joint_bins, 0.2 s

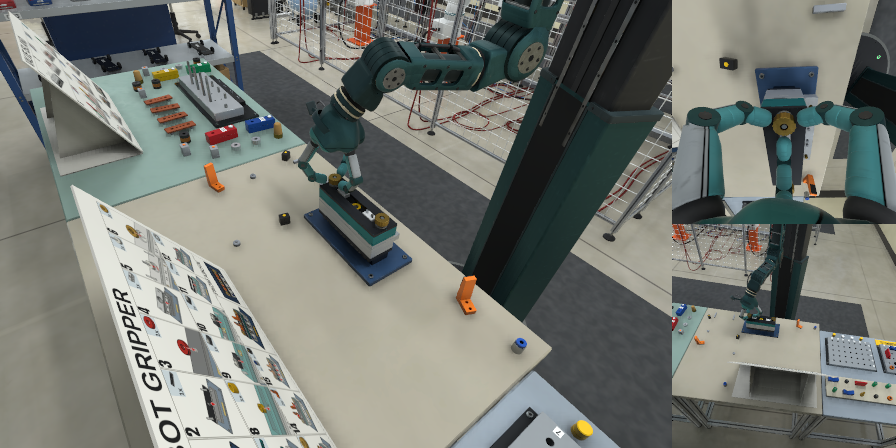R joints -15 -3 101 -15 -60 -157, 437 66 105, 1 0 -100, -100 8 -1, 33, tips 0 -24 136, 22 13 136, -22 13 136. Torso joints 842. Base. Camera 539 657 551, -13 -72 -68, -99 14 4

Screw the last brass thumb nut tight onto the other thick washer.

129 128 128 129 128 127 53 128 130 128 126 127 128 127 129 128 128 128 128 128
